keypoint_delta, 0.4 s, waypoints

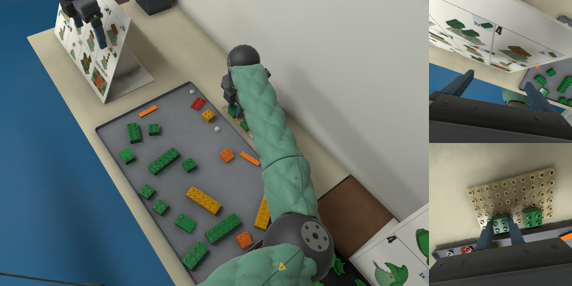R 107 788 626, 0 100 0, 60 0 -80, 30. L -323 598 735, 0 100 0, 70 0 -71, 110. Camera 1594, 4 84 53, 100 -5 0

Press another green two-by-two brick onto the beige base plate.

R500501500490501513509501487 L500499499499501500499500500
